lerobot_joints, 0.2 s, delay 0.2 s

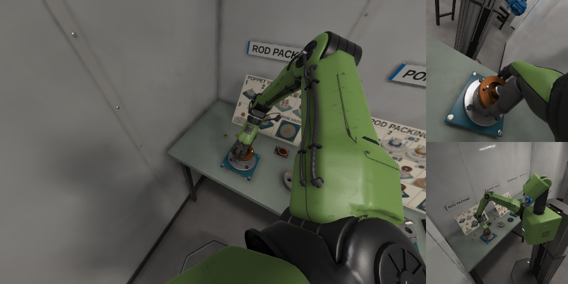R joints -62 139 81 62 30, 430 -355 100, 1 -1 -100, -46 89 -2, 89, tips 17 1 125, 22 105 124, 3 105 125, -23 93 123. Torso joints 731. Base. Head -26 49. Camera 122 -35 634, 59 -29 -75, -44 -90 0
{"j1.pos": -62.4, "j2.pos": 139.3, "j3.pos": 81.3, "j4.pos": 62.3, "j5.pos": 30.3, "grip.pos": 92, "thumb_x.pos": 17.1, "thumb_y.pos": 1.4, "thumb_z.pos": 125.0, "index_x.pos": 22.2, "index_y.pos": 104.6, "index_z.pos": 123.7, "middle_x.pos": 3.2, "middle_y.pos": 105.3, "middle_z.pos": 125.0, "ring_x.pos": -22.9, "ring_y.pos": 92.5, "ring_z.pos": 122.5, "t1.pos": 731.1, "forward.pos": 0.0, "left.pos": 0.0, "turn_left.pos": 0.0, "pan.pos": -25.9, "tilt.pos": 48.7}

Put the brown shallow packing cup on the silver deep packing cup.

{"j1.pos": -61.9, "j2.pos": 139.3, "j3.pos": 81.7, "j4.pos": 62.3, "j5.pos": 30.5, "grip.pos": 77, "thumb_x.pos": 16.4, "thumb_y.pos": 35.9, "thumb_z.pos": 122.4, "index_x.pos": 20.1, "index_y.pos": 90.1, "index_z.pos": 126.7, "middle_x.pos": 4.1, "middle_y.pos": 93.0, "middle_z.pos": 125.9, "ring_x.pos": -19.8, "ring_y.pos": 84.0, "ring_z.pos": 122.9, "t1.pos": 724.1, "forward.pos": -0.1, "left.pos": 0.0, "turn_left.pos": 0.0, "pan.pos": -25.8, "tilt.pos": 48.7}
